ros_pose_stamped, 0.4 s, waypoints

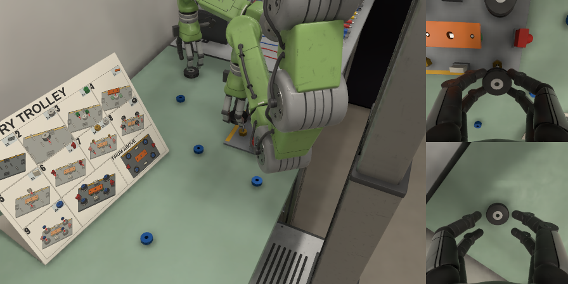R 532 -240 55, 0 0 -100, -75 66 0, 52, tips 19 -34 146, 18 34 146, -18 34 146, -18 -35 146. L 265 -31 72, 1 0 -100, -2 100 0, 34, tips 19 25 146, 18 -25 146, -18 -25 146, -18 25 146. Base. Camera -41 765 785, 31 -65 -69, -90 -44 0
right_pose: {position: {x: 0.5318, y: -0.2402, z: 0.0553}, orientation: {x: 0.412, y: -0.911, z: 0.000, w: 0.000}}
right_gripper: {position: 0.0522}
right_thumb: {thumb_x: 0.0186, thumb_y: -0.0342, thumb_z: 0.1461}
right_index: {index_x: 0.0184, index_y: 0.0340, index_z: 0.1462}
right_middle: {middle_x: -0.0184, middle_y: 0.0344, middle_z: 0.1463}
right_ring: {ring_x: -0.0184, ring_y: -0.0346, ring_z: 0.1464}
left_pose: {position: {x: 0.2646, y: -0.0307, z: 0.0716}, orientation: {x: -0.008, y: 1.000, z: 0.000, w: 0.004}}
left_gripper: {position: 0.0339}
left_thumb: {thumb_x: 0.0193, thumb_y: 0.0247, thumb_z: 0.1458}
left_index: {index_x: 0.0184, index_y: -0.0252, index_z: 0.1460}
left_middle: {middle_x: -0.0184, middle_y: -0.0252, middle_z: 0.1460}
left_ring: {ring_x: -0.0184, ring_y: 0.0255, ring_z: 0.1460}
base: {forward: 0.0000, left: 0.0000, turn_left: 0.000}

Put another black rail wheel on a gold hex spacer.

right_pose: {position: {x: 0.5325, y: -0.2402, z: 0.0548}, orientation: {x: 0.412, y: -0.911, z: 0.000, w: 0.003}}
right_gripper: {position: 0.0528}
right_thumb: {thumb_x: 0.0185, thumb_y: -0.0339, thumb_z: 0.1456}
right_index: {index_x: 0.0184, index_y: 0.0341, index_z: 0.1458}
right_middle: {middle_x: -0.0184, middle_y: 0.0344, middle_z: 0.1458}
right_ring: {ring_x: -0.0184, ring_y: -0.0340, ring_z: 0.1460}
left_pose: {position: {x: 0.2512, y: -0.0305, z: 0.0676}, orientation: {x: -0.007, y: 1.000, z: 0.000, w: -0.001}}
left_gripper: {position: 0.0191}
left_thumb: {thumb_x: 0.0188, thumb_y: 0.0088, thumb_z: 0.1400}
left_index: {index_x: 0.0184, index_y: -0.0012, index_z: 0.1370}
left_middle: {middle_x: -0.0184, middle_y: -0.0013, middle_z: 0.1370}
left_ring: {ring_x: -0.0184, ring_y: 0.0004, ring_z: 0.1370}
base: {forward: 0.0002, left: 0.0000, turn_left: 0.000}
